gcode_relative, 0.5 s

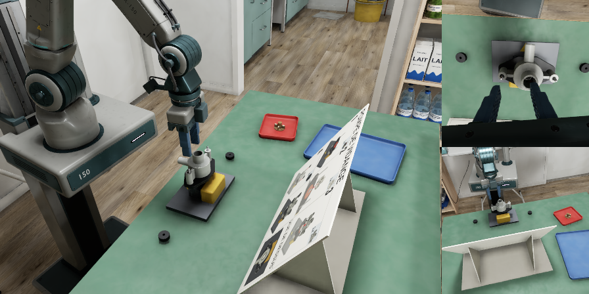R 426 78 183, 1 0 -100, -28 96 0, 42. Camera 891 -442 674, -48 66 -59, 83 56 -4

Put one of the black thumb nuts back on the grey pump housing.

G91 G1 X8.3 Y-81.3 Z1.4 A-0.1 B0.5 C19.5 S41.9
